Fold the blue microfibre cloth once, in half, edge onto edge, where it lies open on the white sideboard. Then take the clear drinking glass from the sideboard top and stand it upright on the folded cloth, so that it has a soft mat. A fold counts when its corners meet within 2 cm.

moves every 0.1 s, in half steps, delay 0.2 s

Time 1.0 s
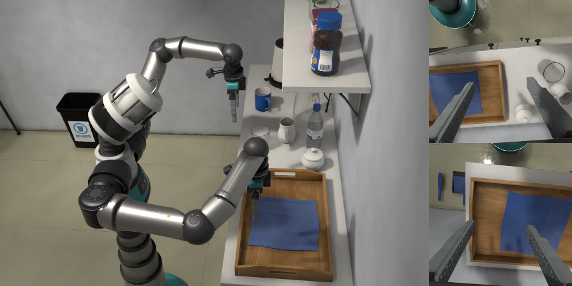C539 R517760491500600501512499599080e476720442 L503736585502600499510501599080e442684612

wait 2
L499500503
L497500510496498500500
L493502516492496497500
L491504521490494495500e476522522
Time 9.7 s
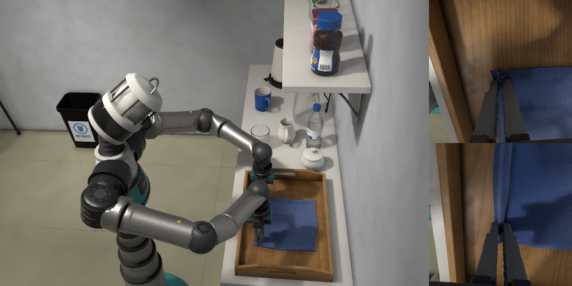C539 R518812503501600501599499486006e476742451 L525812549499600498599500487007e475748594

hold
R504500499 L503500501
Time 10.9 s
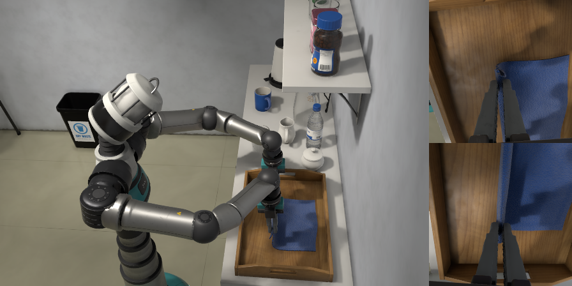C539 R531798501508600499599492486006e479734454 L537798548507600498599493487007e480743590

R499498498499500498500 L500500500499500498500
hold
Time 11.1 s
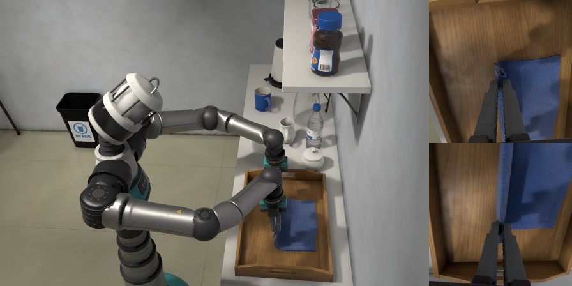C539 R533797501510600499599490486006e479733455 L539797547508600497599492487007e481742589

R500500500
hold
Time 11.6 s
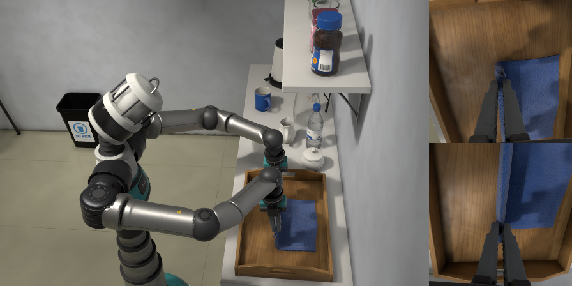C539 R533797501510599499598490486006e479733455 L539797547509600497599491487007e480742589

R562518488497500475500 L562518488497500475500
R554526490496500478500 L553528492498500477500
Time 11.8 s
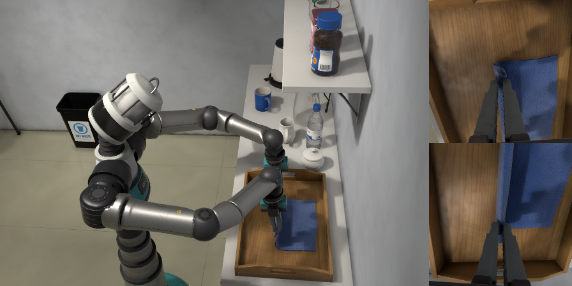C539 R535797500513599499598487486006e479733455 L541797547512599497598488487007e481742588

R542530492497500482500 L541532495497500482500e500510494
R535532495499500486500 L533532496499500486500
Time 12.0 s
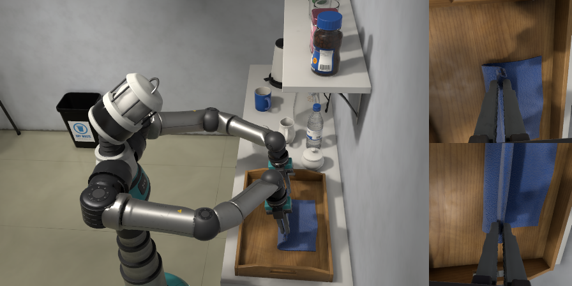C539 R542799499522597497596478486006e479734456 L548799546520598495597479487007e481743587

R525530497497500488500 L525530497497500488500
R516528498499500492500 L516528498499500492500
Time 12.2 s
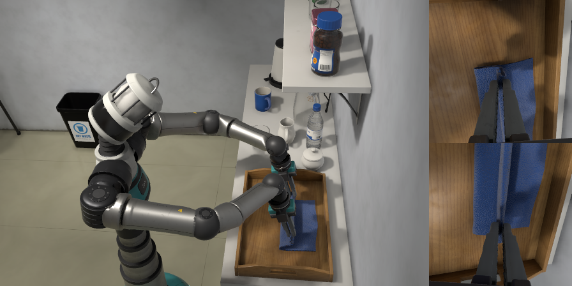C539 R546802498529596496595471486006e479736458 L553802545527596495595473487007e481745586

R508516499 L509516501
R504506499499500498507 L504504499499500498506
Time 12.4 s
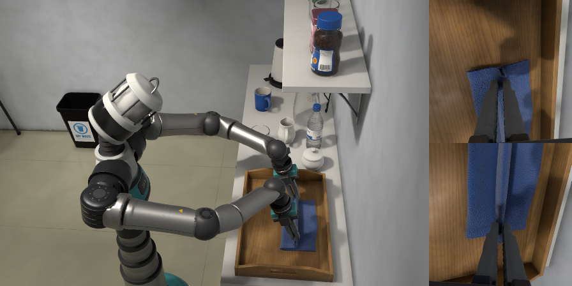C539 R549805498533594496593467487006e479737459 L555806545531595494594468488007e481746585

hold
R501500502500500500513 L503498501500500500517
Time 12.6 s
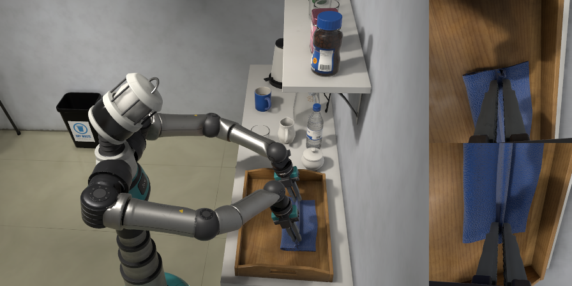C539 R550807498534594496593466486006e479738460 L557808545533594494594467488007e481747584

R503498501 L504498500
R505498502500500500516 L504498500500500500516
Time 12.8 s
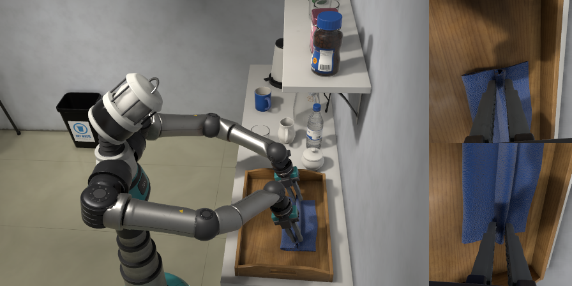C539 R550808498535594495593465487013e479739460 L557808545533594494593466488013e481747584

R505498502 L504498500
R509496501501500497505 L508496499499500498505
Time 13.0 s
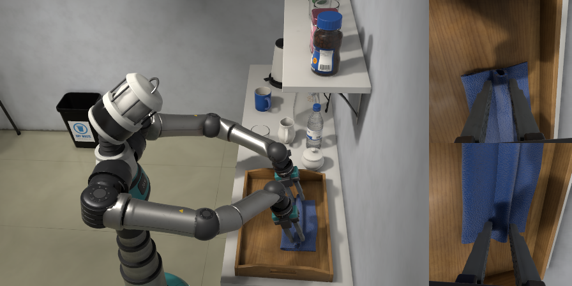C539 R551808498534594495593465487025e479739460 L557808545533594494593467488026e481747584

R522496496499500492500 L521494494499500492500
R533494491497500488500 L531492492499500487500
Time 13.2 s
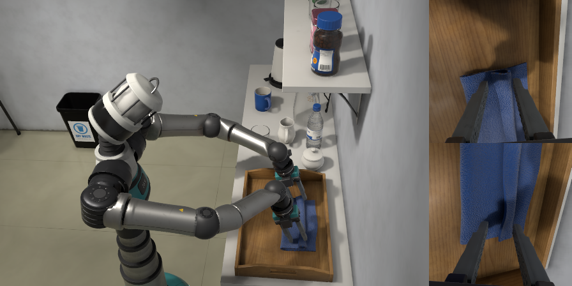C539 R551807498535594495593465487038e479738461 L558807545533594494593467488038e481747584

R531484496499500487500 L530482495499500486500
R522468496500500489500 L523468498498500490500
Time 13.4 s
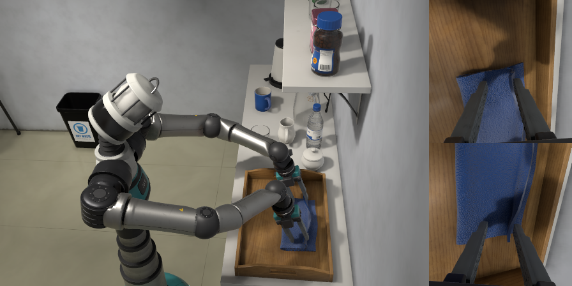C539 R553807498537593495592463487039e479738461 L560807544535593493593464488040e482747583

R503446497499500498500 L505446502499500498500
R484430493501500508500 L488430507501500508500
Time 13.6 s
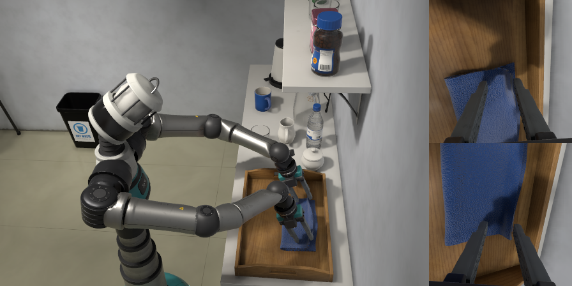C539 R557806497541591495590459487039e479738462 L563805544540591493591460488040e482747582

R473426487502500521500 L475426514504500520500
R471430481503500529500 L471432514505500530500
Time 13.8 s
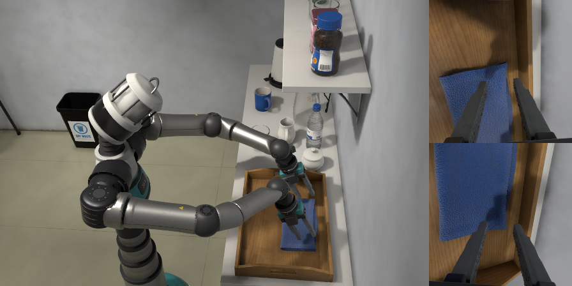C539 R558800497542590495589457487039e479735461 L564800544541591492590458488040e482744583

R472438483504500533500 L475440514504500533500
R473448487505500528500 L479448513503500529500
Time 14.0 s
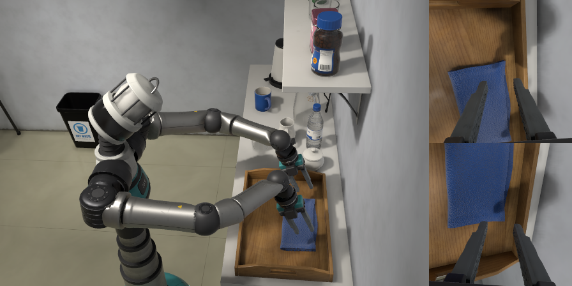C539 R555794496539592495591461487039e480731458 L562794545537592493592462488040e483740584

R483470494502500516500 L488470507502500516500
L494490502
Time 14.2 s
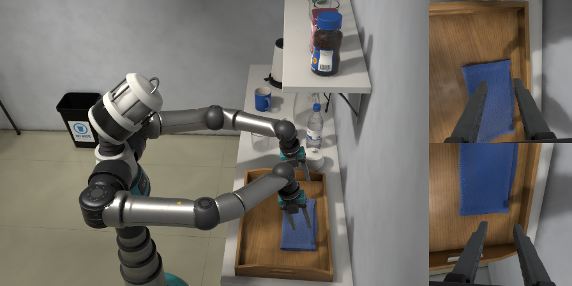C539 R552785493525597497596475486039e480726460 L559785547523597495596476487040e486735580

R500500500501500502500
hold
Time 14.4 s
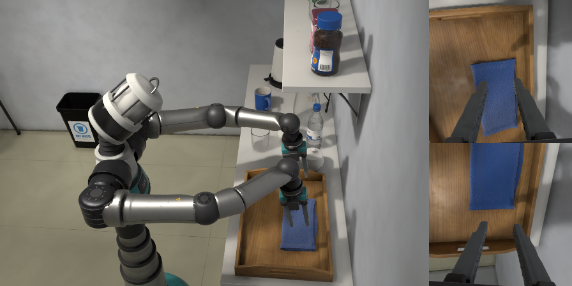C539 R550781493519598498597481486039e481724461 L557781547517599496598483487040e487732578

hold
R471492488 L493496516497486499500
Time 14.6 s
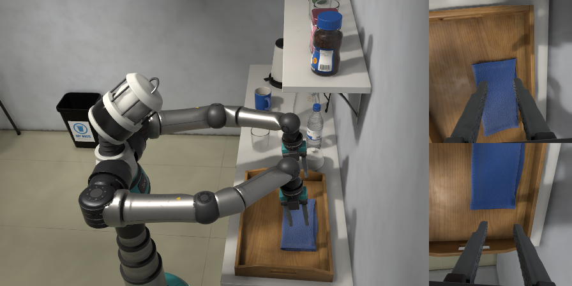C539 R550781493518598498597482486039e481724462 L557781548516599496598483487040e487732578

R444482477 L485492532497472499500
R429480468 L479490540495464498500
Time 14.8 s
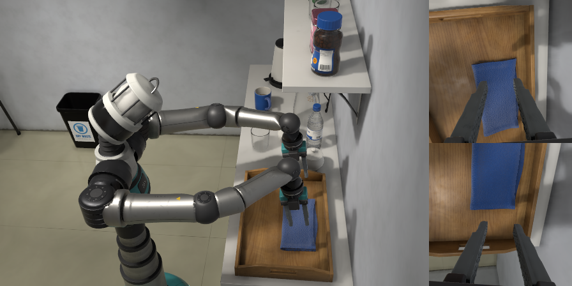C539 R550781493518598498597482486039e481724462 L557781548516599496598483487040e487732578

R426482471 L479490540495464498503
R426484469 L479494545496464500500
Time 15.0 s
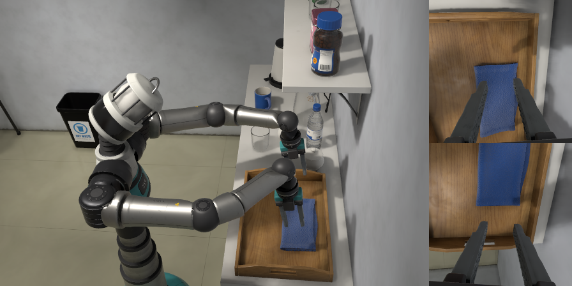C539 R544779490518598498597482486039e479723452 L555780551517598497598483497040e486733582

R427482467 L480492542496464500496e477496541
R427480467 L480492542495464498500
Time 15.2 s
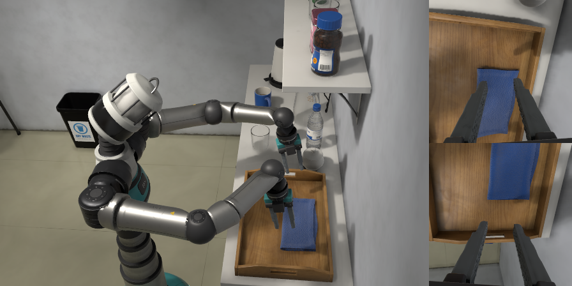C539 R536777487518598498597481486039e477723442 L553779555519598497598482511043e483733587

R425480467 L478492543495464498500
R424478470 L478490543496464500500
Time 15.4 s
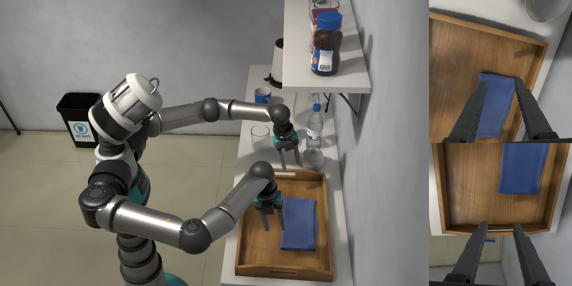C539 R528775484519598498597481486039e473723435 L551778560519598498595482525040e481733591

R424478470 L479490540496464500500
R426478471 L479492540495464498500
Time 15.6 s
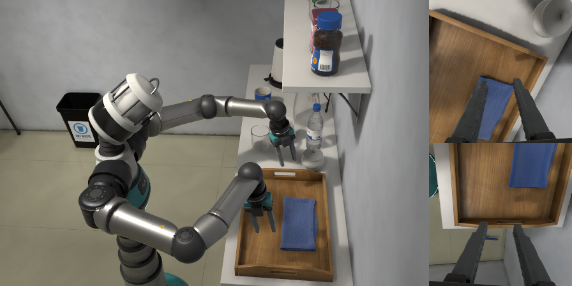C539 R520773480519598498597481486039e470722428 L549777565521598499591481538039e479733595

R431478471 L480494542495464498500
R453486480 L480494542496462500503
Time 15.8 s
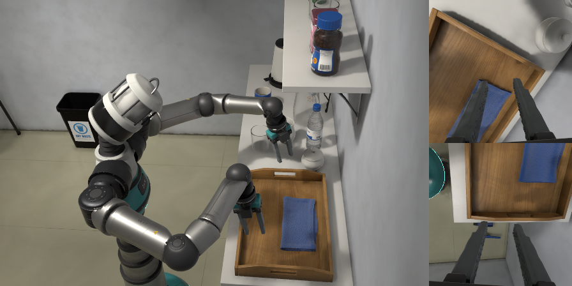C539 R512771477519598498597481486039e466721422 L546776569521598500584482550039e476733599

L484496541496464500500
L486498542495464498496
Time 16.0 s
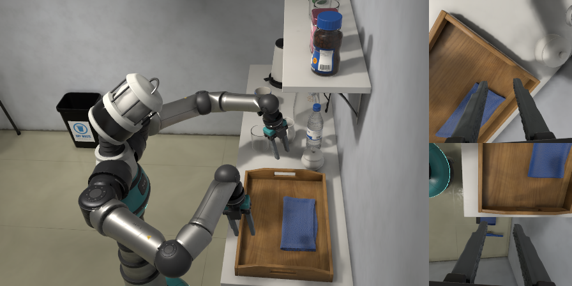C539 R504768474519598498597481486039e462720417 L544775573522598501576482562039e473733602

L485500544495464498494
L483500545496464500500
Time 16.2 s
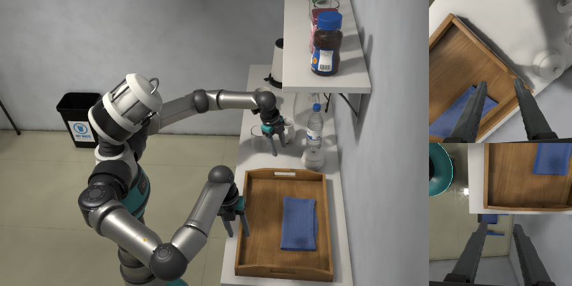C539 R502768473518598498597482486039e460720416 L542775578522597502567483572042e471733605

L483500543496464500500
L483502545495464498500
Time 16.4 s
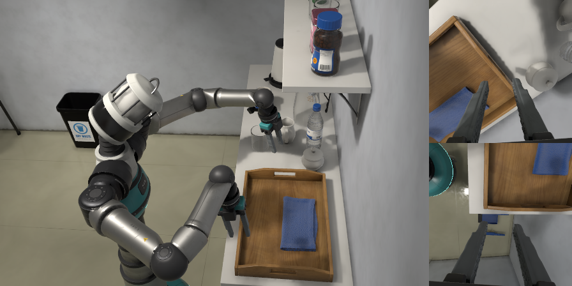C539 R502768473518598498597482486039e460720416 L541775583523597504556484581036e469733607

L482502546497464497500
L483504545497464499500
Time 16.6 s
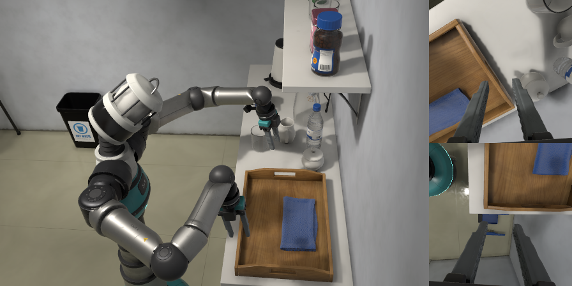C539 R502768473518598498597482486039e460720416 L539775587522597505545485588036e466733609

L486506546496464500503
L485508549495464498500
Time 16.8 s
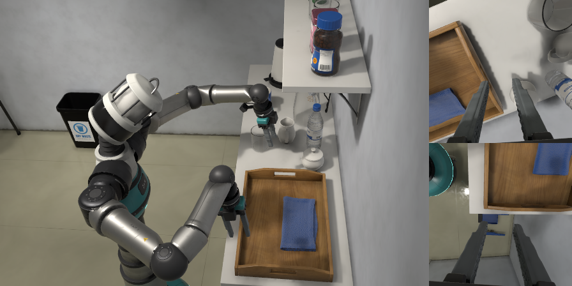C539 R502768473518598498597482486039e460720416 L537775592523597507532486594036e463733612

L485508549495464498495
L485510549495464498500
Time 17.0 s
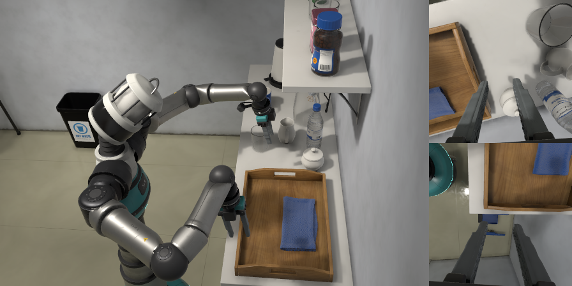C539 R502768473518598498597482486039e460720416 L535776597522597508519488597039e461733614

L487512548496464500500
L487512550496464500500
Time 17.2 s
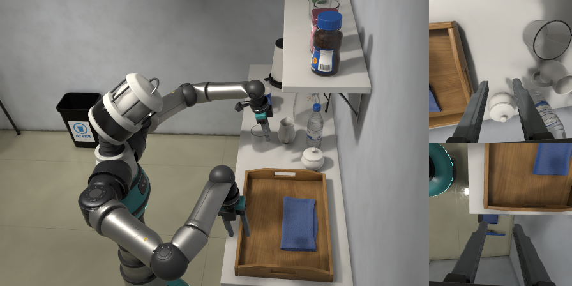C539 R502768473518598498597482486039e460720416 L534777602522597509505490599034e459733615

L489512547495464498500
L489516549497464497500
